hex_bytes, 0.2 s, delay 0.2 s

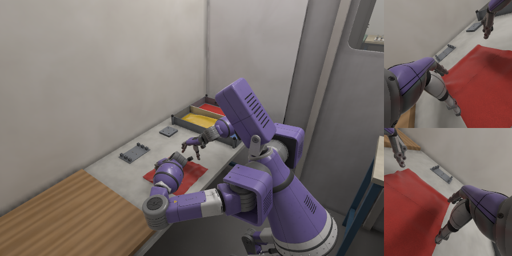R -28 874 1126, -12 99 8, -84 -14 53, 96, tips 15 -10 124, 21 99 126, 4 104 125, -13 104 122. L -155 874 957, -9 99 11, 64 14 -75, 96, tips 15 10 123, 21 -100 126, 4 -103 125, -13 -103 121. Base. Camera 1760, -1 52 85, 100 2 0

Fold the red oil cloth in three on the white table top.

800800800800800800000800800800800800800800800800800800800800804805800800800032800800800800800800800800800800800800800800800
